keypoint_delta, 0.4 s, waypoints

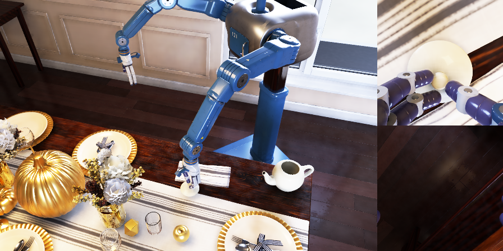R -369 1040 1548, 0 100 -1, 47 -1 -89, 126, tips 0 -75 146, 12 74 147, -12 74 147. L -16 1155 868, -3 100 -3, -63 0 77, 8, tips 0 14 145, 12 -15 147, -12 -6 144. Camera 1220, -1 68 73, 100 2 0

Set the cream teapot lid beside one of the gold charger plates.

R500501501500500499500500499t500500500 L548503431505500493498500507t500489496i500515494m500503499
